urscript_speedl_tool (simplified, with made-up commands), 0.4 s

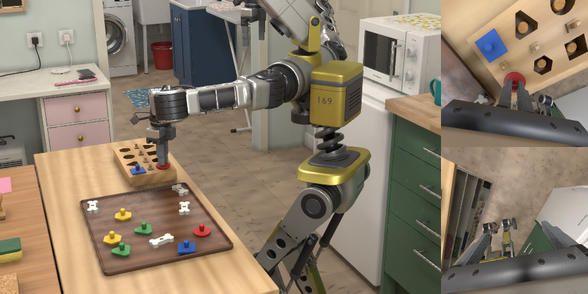R 111 454 2270, 0 100 0, 54 0 84, 110. L -205 738 1806, 0 100 0, 40 0 92, 12. Base. Camera 800, -1 36 93, 100 3 0

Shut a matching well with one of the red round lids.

right: speedl(in_tool([0.000, 0.000, 0.000, 0.00, 0.00, 0.00]), a=5)
right: rq_move(0)
left: speedl(in_tool([0.000, 0.000, 0.012, 0.00, 0.00, 0.00]), a=5)
left: rq_move(254)
set_base([0.000, 0.000, 0.000])
